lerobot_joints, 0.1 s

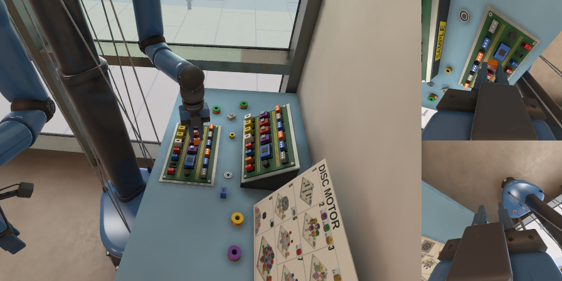R joints 40 -5 116 0 -112 51, 323 -418 187, 0 0 -100, -100 1 0, 30. L joints -15 -17 117 1 -96 -20, 338 141 132, 7 -4 -100, -58 -82 -1, 21. Torso joints 827. Base. Camera 817 -278 761, -49 50 -72, 72 70 0
{"right_j1.pos": 39.8, "right_j2.pos": -4.7, "right_j3.pos": 116.4, "right_j4.pos": -0.1, "right_j5.pos": -111.7, "right_j6.pos": 50.5, "right_grip.pos": 32, "left_j1.pos": -15.3, "left_j2.pos": -16.8, "left_j3.pos": 117.2, "left_j4.pos": 1.1, "left_j5.pos": -95.6, "left_j6.pos": -19.8, "left_grip.pos": 22, "t1.pos": 827.4, "forward.pos": 0.0, "left.pos": 0.0, "turn_left.pos": 0.0}

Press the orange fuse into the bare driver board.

{"right_j1.pos": 39.8, "right_j2.pos": -4.7, "right_j3.pos": 116.4, "right_j4.pos": -0.1, "right_j5.pos": -111.7, "right_j6.pos": 50.5, "right_grip.pos": 32, "left_j1.pos": -23.1, "left_j2.pos": -17.5, "left_j3.pos": 115.4, "left_j4.pos": 1.0, "left_j5.pos": -93.1, "left_j6.pos": -18.5, "left_grip.pos": 12, "t1.pos": 827.4, "forward.pos": 0.0, "left.pos": 0.0, "turn_left.pos": 0.0}
